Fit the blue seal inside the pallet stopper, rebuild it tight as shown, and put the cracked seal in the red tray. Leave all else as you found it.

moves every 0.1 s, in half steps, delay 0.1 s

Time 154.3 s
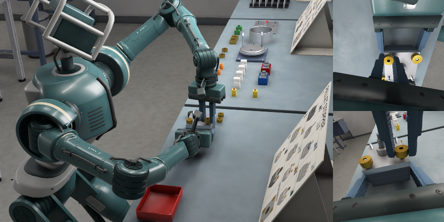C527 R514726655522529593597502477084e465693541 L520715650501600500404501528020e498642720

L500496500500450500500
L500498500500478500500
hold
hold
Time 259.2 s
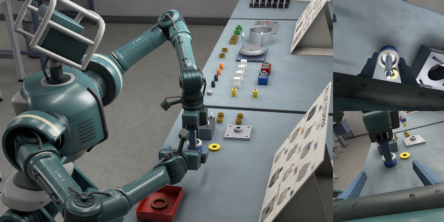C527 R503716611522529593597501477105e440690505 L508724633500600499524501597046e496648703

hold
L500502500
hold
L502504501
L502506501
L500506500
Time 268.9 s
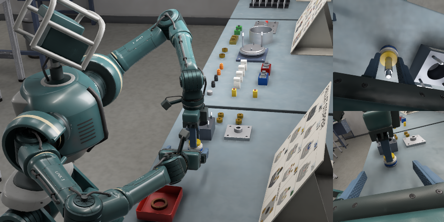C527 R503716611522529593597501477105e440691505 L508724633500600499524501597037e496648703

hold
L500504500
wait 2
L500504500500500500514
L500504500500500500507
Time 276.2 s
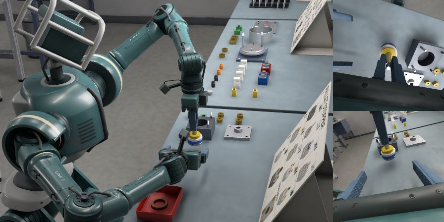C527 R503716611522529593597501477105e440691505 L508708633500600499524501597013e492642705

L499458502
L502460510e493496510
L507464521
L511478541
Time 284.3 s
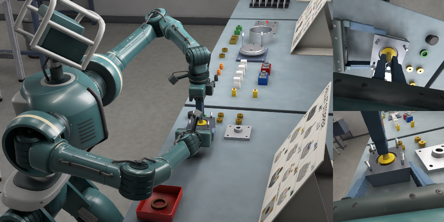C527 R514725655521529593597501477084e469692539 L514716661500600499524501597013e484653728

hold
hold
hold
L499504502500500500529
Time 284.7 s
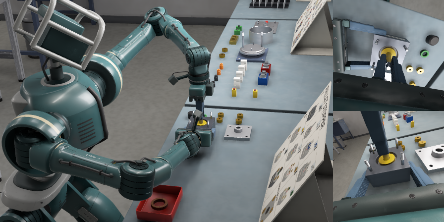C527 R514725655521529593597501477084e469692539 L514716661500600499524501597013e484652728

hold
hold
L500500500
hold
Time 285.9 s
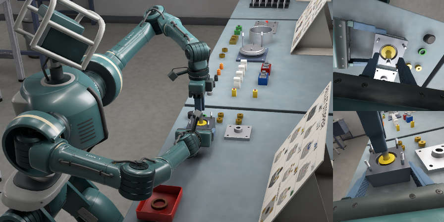C527 R514725655522529593597501477084e469692539 L514710661500600499524501597042e482650728

L527458496
L549476491
L571492489
L578508488
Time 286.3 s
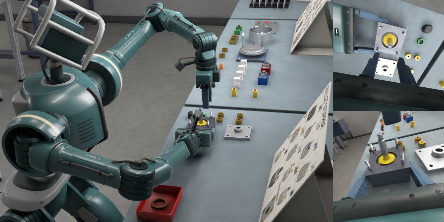C527 R514725655522529593597501477084e469692539 L525704659500600499524501597042e485647722

L576516487e534510459
L573530488
L567542491
L552550495
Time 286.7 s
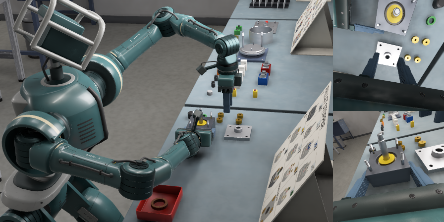C527 R514725655522529593597501477084e469692539 L541710657499600499524501597042e493650713

L533554497
L516556499
L504554500
L499542502
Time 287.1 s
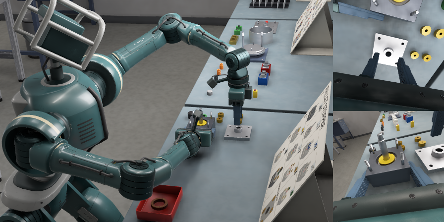C527 R514725655522529593597501477084e469692539 L545722656500600499524501597042e496654710

L500530500
L500522500
L500516500
hold
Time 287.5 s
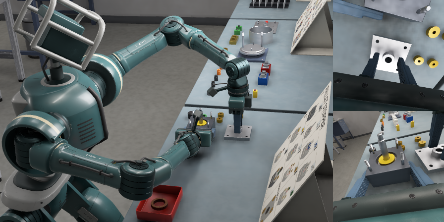C527 R514725655521529593597501477084e469692539 L545727656500600499524501597042e497656710

hold
hold
L500500500500500500460
L501500498500500500460
L501500498500500500460
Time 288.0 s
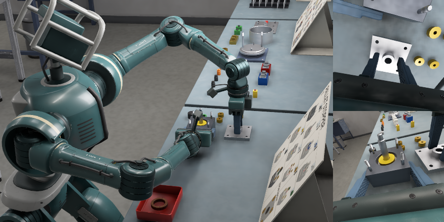C527 R514725655521529593597501477084e469692539 L545727656500600499524501597037e497656710

L500500500500500500467
hold
hold
hold
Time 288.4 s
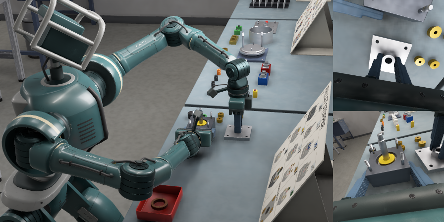C527 R514725655521529593597501477084e469692539 L545727656500600499524501597027e497656710

hold
L500490500
L500476500
L500460500
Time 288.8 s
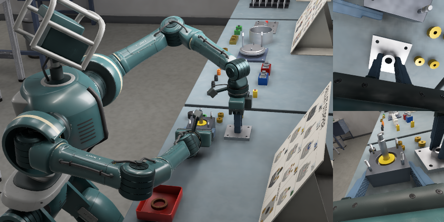C527 R514725655521529593597501477084e469692539 L545726656500600499524501597027e497655710

L500448500
L500440500e492486503
L495436502
L488436505
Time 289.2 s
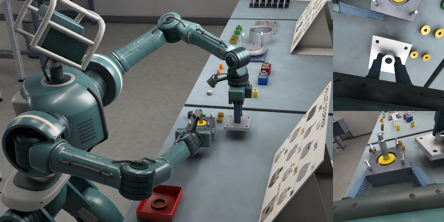C527 R514725655521529593597501477084e469692539 L545715656500600499524501597027e495651711

L482432504
L465444507
L447460507
L435480510
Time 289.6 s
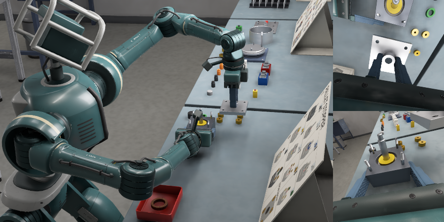C527 R514725655521529593597501477084e469692539 L539702658500600499524501597027e490646715

L430494510
L431500508
L436500508e478506534
L445502508
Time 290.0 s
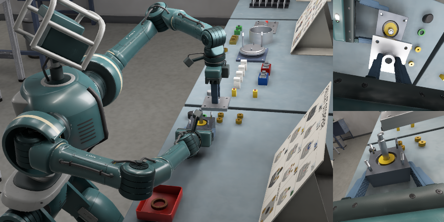C527 R514725655521529593597501477084e469692539 L524700660501600499524501597027e484646723

L456506507
L468508506
L478506504
L488502501
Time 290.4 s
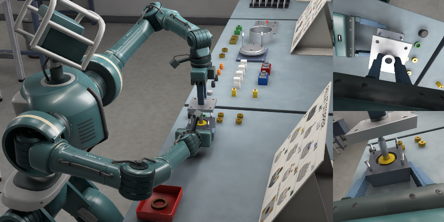C527 R514725655521529593597501477084e469692539 L515702661500600499524501597027e481647727

hold
hold
L501504498
L500508496
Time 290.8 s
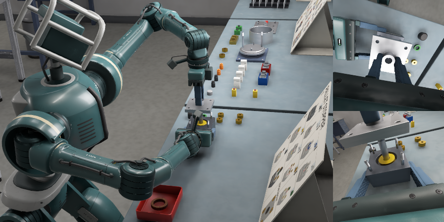C527 R514725655521529593597501477084e469692539 L514702661500600499524501597027e481647727

L500512496
L501512498
hold
hold
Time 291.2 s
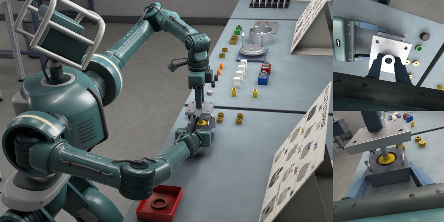C527 R514725655521529593597501477084e469692539 L515705661500600499524501597027e482648727

hold
L500500500
L500502500
L499504502
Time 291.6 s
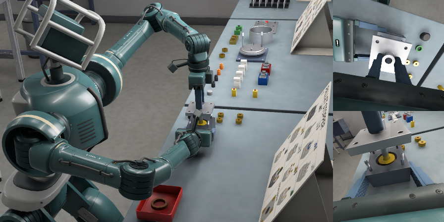C527 R514725655521529593597501477084e469692539 L515705661500600499524501597027e482648727

L500506500
L500506500
L499506497
L499506497
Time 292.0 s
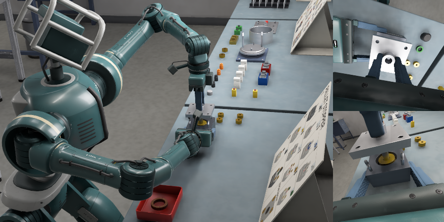C527 R514725655521529593597501477084e469692539 L515707661500600499524501597027e482648727

L501506498
L500506500
L500504500
hold
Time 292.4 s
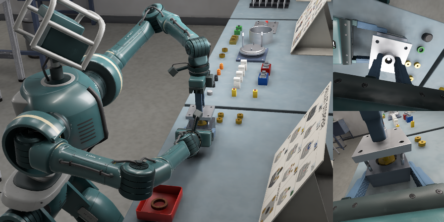C527 R514725655521529593597501477084e469692539 L515708660500600499524501597027e482649727

hold
hold
L499500502
hold
L499502502
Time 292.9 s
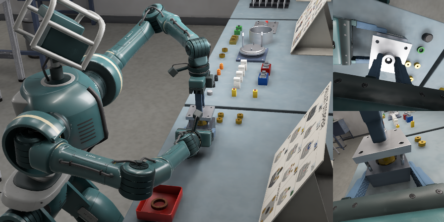C527 R514725655521529593597501477084e469692539 L515709661500600499524501597027e482649727

hold
L500504500
L500504500
L499504502
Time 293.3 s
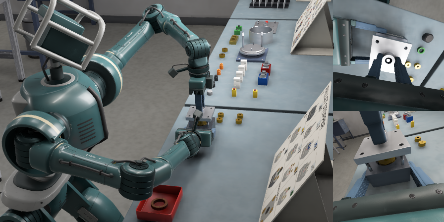C527 R514725655521529593597501477084e469692539 L515710661500600499524501597027e482649727

L499504502
L498504499
L498504499
hold
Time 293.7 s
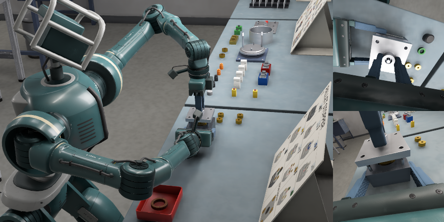C527 R514725655521529593597501477084e469692539 L514711661500600499524501597027e482649728

hold
hold
L500500500
L500504500
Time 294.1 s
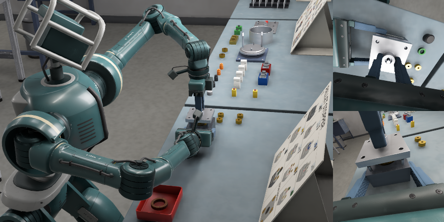C527 R514725655521529593597501477084e469692539 L514711661500600499524501597027e482650728

L500510500
L500512500
L500512500
L500512500
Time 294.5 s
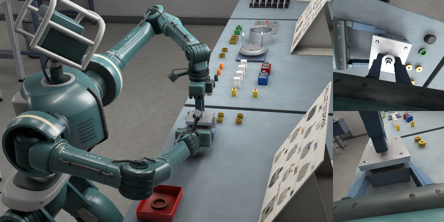C527 R514725655521529593597501477084e469692539 L514714661500600499524501597027e483650727

L500512500
L500510500
L500506500e504510502
L500502500
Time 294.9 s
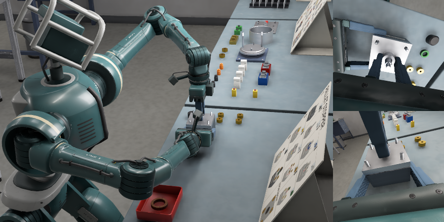C527 R514725655521529593597501477084e469692539 L515716661500600499524501597027e484652728

hold
hold
L498502499500500500514
L498502499500500500509
hold
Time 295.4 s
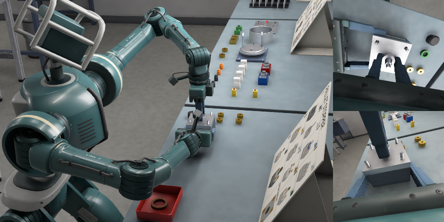C527 R514725655521529593597501477084e469692539 L514716661500600499524501597033e484652728

hold
hold
hold
L500488500500494500500
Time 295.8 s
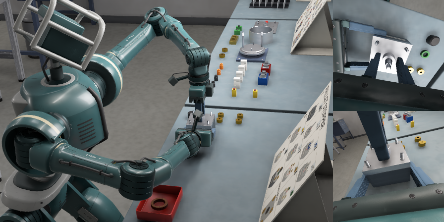C527 R514725655521529593597501477084e469692539 L514717661500600499524501597036e484652728

L499474502500486500500
L502458501500480500500
L505452503500472500500
L515458514500452500500
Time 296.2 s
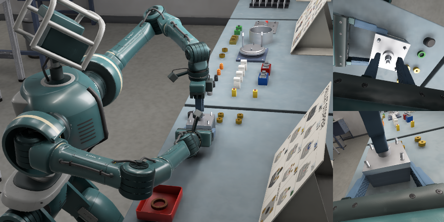C527 R514725655521529593597501477084e469692539 L515710661500600499512501599036e482649728

L525470526500432500494
L532484534500422500500e491498509
L535492538500418500500
L536500539500416500500
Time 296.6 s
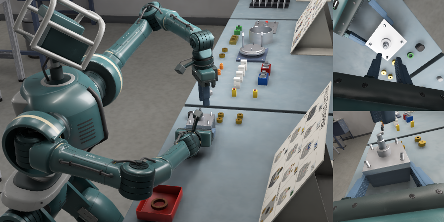C527 R514725655521529593597501477084e469692539 L520704666501600499461501592030e479647729

L536504536500418500500
L531514531500418500500e498506504
L525526526500418500500
L522534522500418500500
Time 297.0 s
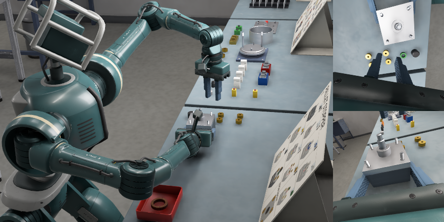C527 R514725655521529593597501477084e469692539 L527706673501600499414501551030e479648730

L521540520501422498500
L513550513501442498500
L505560507500464500500e512518504
L503562504500484500500
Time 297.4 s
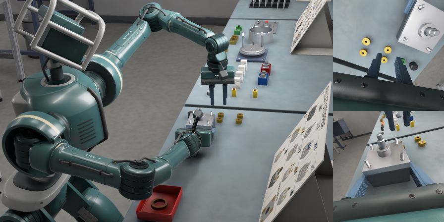C527 R514725655521529593597501477084e469692539 L531716677501600500400501502030e480650730

L500556500
L499544497
L499532497
L498520499
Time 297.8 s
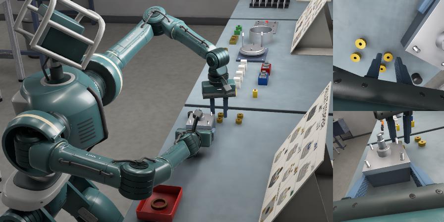C527 R514725655521529593597501477084e469692539 L531728677501600500400501498030e482653730

L499512502
L500508500
hold
L500500500
